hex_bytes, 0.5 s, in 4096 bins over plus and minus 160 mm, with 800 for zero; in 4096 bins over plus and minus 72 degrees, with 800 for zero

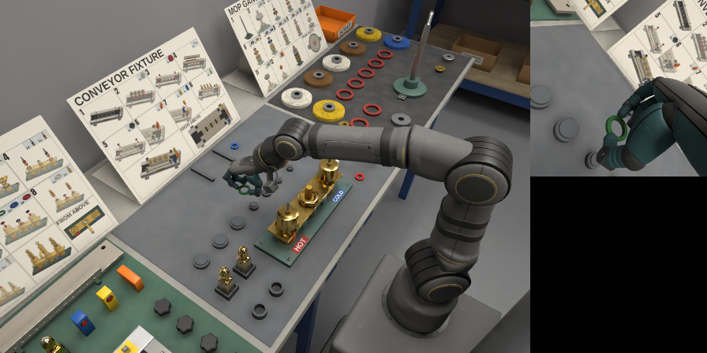R -54 680 608, -2 100 0, -90 -1 44, 14, tips 14 20 91, 14 56 91, 5 37 61. Base. Camera 779, 0 72 69, 100 1 0

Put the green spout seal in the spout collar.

5973E27947FC7FB883D72800800800800800800800800800800800800
